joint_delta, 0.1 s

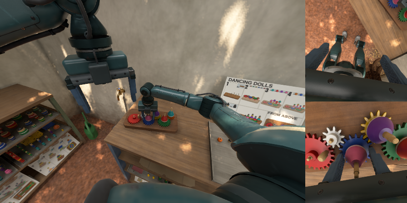R joints 65 31 -71 79 68 -91 68, 532 -183 64, 0 0 -100, -41 -91 0, 53. L joints 110 12 -75 96 -67 106 -89, 352 -14 377, 0 0 -100, 0 -100 0, 110. Torso joints 470. Base. Camera 109 -33 550, 72 -30 -62, -39 -92 0

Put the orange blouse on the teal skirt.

R511503507510507483505500
